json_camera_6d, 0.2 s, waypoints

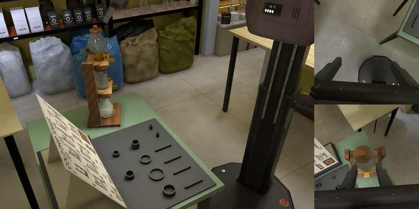R -214 -365 1210, -56 72 42, -10 -56 82, 40. L 496 91 958, -22 93 31, -77 -36 53, 110. Base. Camera 866, 0 -83 -56
{"right": {"position": [-0.214, -0.365, 1.210], "rotation": [-0.825, -0.417, -0.382, -0.098, -0.559, 0.823], "gripper": 0.040}, "left": {"position": [0.496, 0.091, 0.958], "rotation": [-0.598, 0.122, -0.792, -0.771, -0.358, 0.527], "gripper": 0.110}, "base": [0.000, 0.000, 0.000]}

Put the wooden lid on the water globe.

{"right": {"position": [-0.182, -0.373, 1.218], "rotation": [-0.826, -0.416, -0.381, -0.100, -0.558, 0.824], "gripper": 0.080}, "left": {"position": [0.496, 0.091, 0.959], "rotation": [-0.598, 0.121, -0.792, -0.771, -0.359, 0.526], "gripper": 0.110}, "base": [0.000, 0.000, 0.000]}
